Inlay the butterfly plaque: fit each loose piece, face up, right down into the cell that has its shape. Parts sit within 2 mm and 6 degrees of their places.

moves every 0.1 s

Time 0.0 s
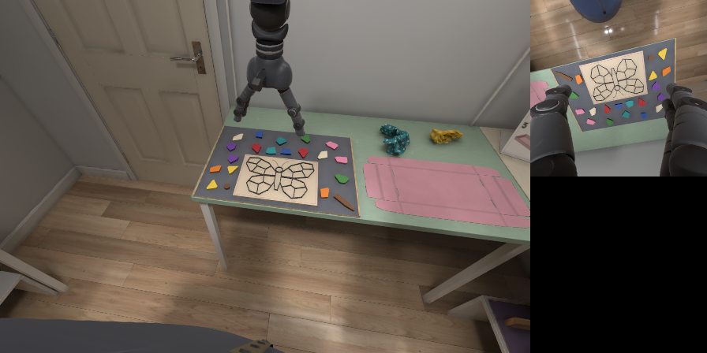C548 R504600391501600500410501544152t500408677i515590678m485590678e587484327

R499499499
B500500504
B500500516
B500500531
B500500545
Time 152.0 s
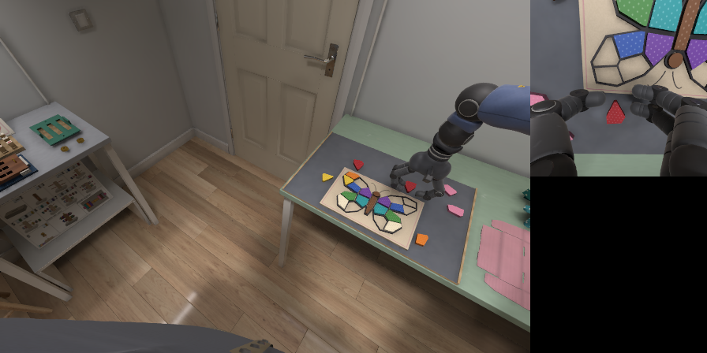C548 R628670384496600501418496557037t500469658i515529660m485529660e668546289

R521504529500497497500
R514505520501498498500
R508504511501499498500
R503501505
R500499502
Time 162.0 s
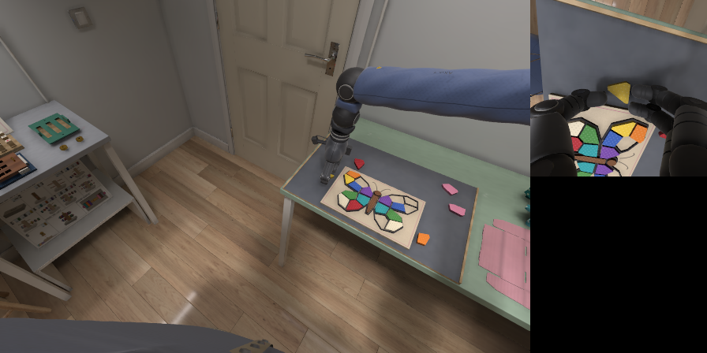C548 R560670404499600499545501589034t500471659i515528661m485527660e627548328

hold
hold
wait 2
R499500499t500496500i500503500m500505501
R498502500
R498504500
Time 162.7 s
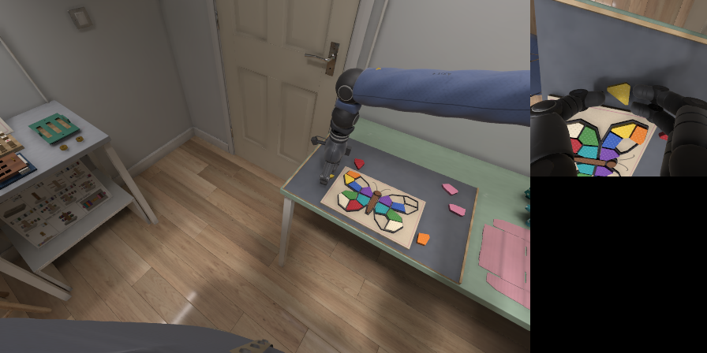C548 R560671405499600500545501589040t500468659i515531661m485531660e627549328

R498505499m500501500
R499505499
R499504499
R499503500
R499502500
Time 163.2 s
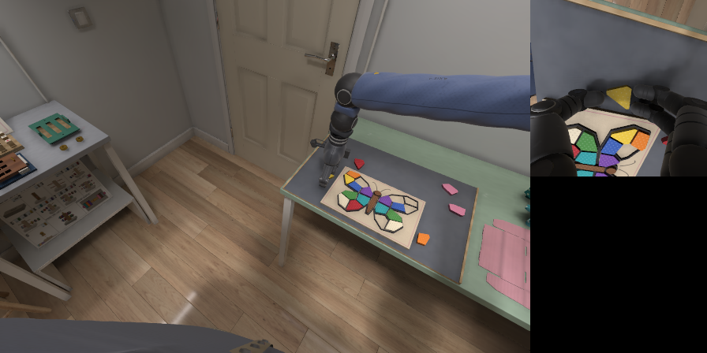C548 R560674404499600500545501589042t500467659i515531661m485531660e627551328

hold
hold
R499499499
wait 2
Rt500506500i500494500m500495500
hold
Rt500505500i500494500m500495500
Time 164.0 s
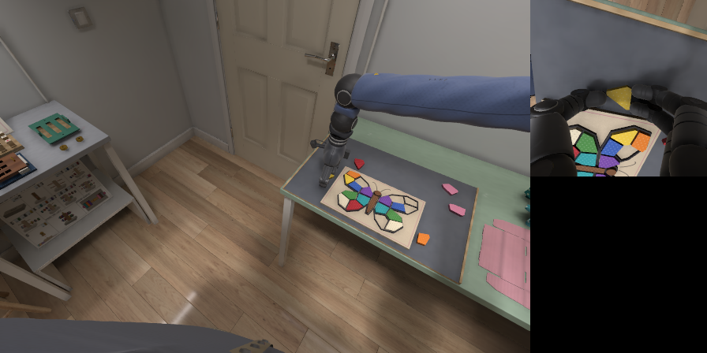C548 R560674404499600500545501589034t500471659i515527661m485528660e627551328

Rt500500499i500494500m500495500
Rt500499499i500498499m500499499
Rt500502498i500498498m500499499
Rt500504498m500499499
Rt500505498i500497499m500497499
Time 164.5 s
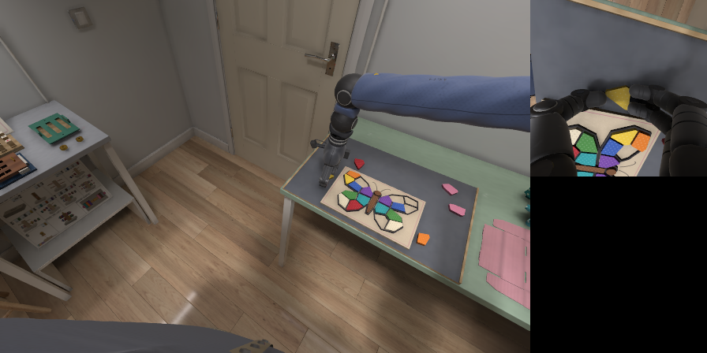C548 R560674404499600500545501589032t500471658i515525660m485525660e627551328

hold
hold
R499496500
R500493499
R505490496
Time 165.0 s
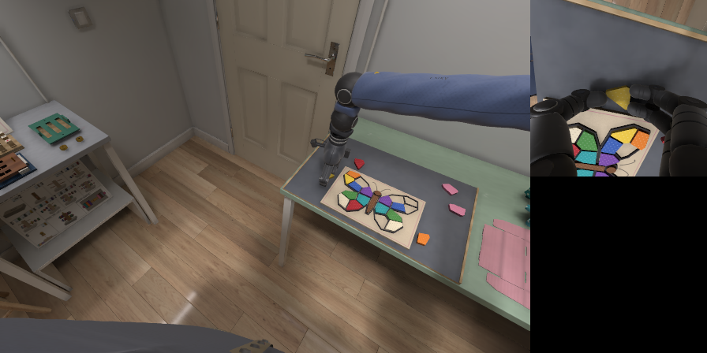C548 R560673404500600500545500589031t500471658i515525660m485525660e627551328

R511487492
R521485486501501500500e522490485
R530486481e528489480
R538489476e533493475
R543492474e536496471
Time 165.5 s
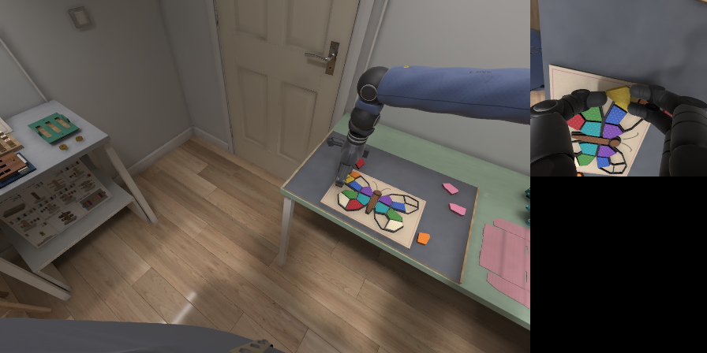C548 R573666396500600501546499589031t500471658i515525660m485525660e640544318

R545498472499501500500e536499469
R545498472e537499466
R545499472500501500500e536500464
R545498472500501500500e534499463
R545499472e531499463
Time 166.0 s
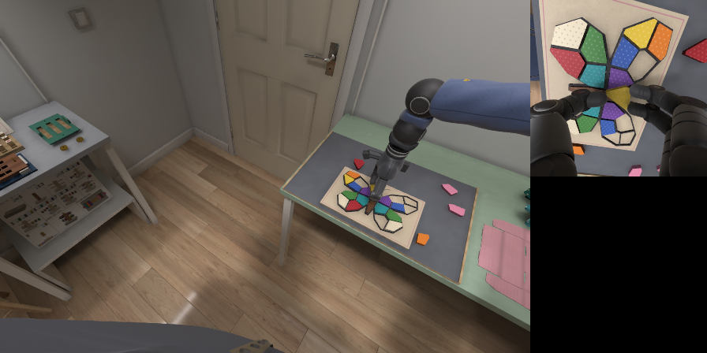C548 R598667381499600501547499588031t500471658i515525660m485525660e660544299

R544500473499501500500e528500464
R540502475e526502465
R535502478500501500500e521502469
R526504483e515503477
R518503489e509502486
